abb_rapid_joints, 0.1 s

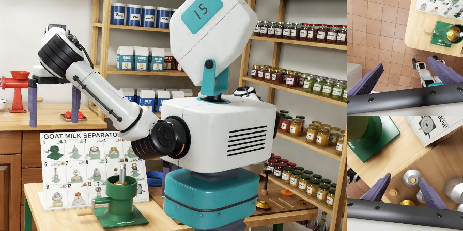R joints 99 43 -117 112 -91 68 41, 415 -192 890, 0 1 -100, 44 -90 0, 82. L joints -25 135 42 93 -49 94 -149, 426 310 1208, 0 0 -100, 0 -100 0, 128. Torso joints 407. Base. Camera -799 1010 1530, 70 -69 -20, -69 -72 8
T_ROB_R: MoveAbsJ [99.4,43.5,-117.3,111.6,-91.2,67.8,40.6], vmax, fine, tool0;
T_ROB_R: g_MoveTo 82.0;
T_ROB_L: MoveAbsJ [-25.2,135.3,41.6,93.1,-49.4,94.0,-149.3], vmax, fine, tool0;
T_ROB_L: g_MoveTo 128.0;
Set_torso [406.5];
Set_base [0.0,0.0,0.0];

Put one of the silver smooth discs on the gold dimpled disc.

T_ROB_R: MoveAbsJ [97.5,47.2,-119.0,111.1,-93.9,66.1,37.4], vmax, fine, tool0;
